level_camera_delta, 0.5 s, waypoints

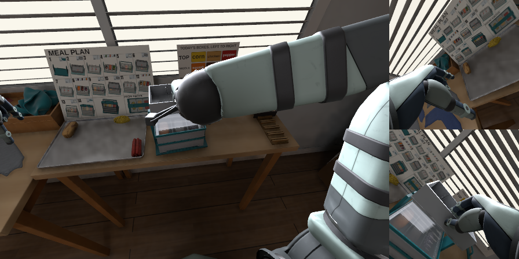R -44 287 380, -9 92 39, -20 -40 89, 0, tips 13 34 104, 20 46 105, 7 45 106, -9 36 47. L -442 283 281, 0 100 -1, 43 -1 -90, 54, tips 12 6 104, 13 -83 106, 5 -36 62, -8 -34 55. Base. Head -20 46. Camera 513, 0 72 70, 100 0 0

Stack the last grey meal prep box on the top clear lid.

R500516500500500500501t500514494i498494498m498490495r500500500 L501500500500500500499t500500500i499498500m500499500r500500499 B500500500
